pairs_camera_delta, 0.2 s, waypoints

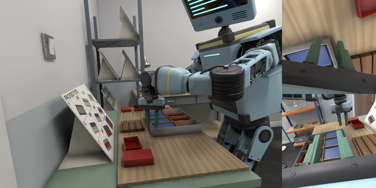R 70 -28 1084, 13 16 -98, -99 7 -12, 31. L 53 138 757, 5 98 17, -92 -1 38, 30. Base. Camera 344, -5 -99 -16

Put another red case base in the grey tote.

R: position x=+0 y=+0 z=+0 rotation rx=+0.2 ry=-0.8 rz=+0.4 | L: position x=-44 y=+11 z=-39 rotation rx=-1.1 ry=-15.8 rz=-2.5 | base forward=+0 left=+0 turn_left=+0.0
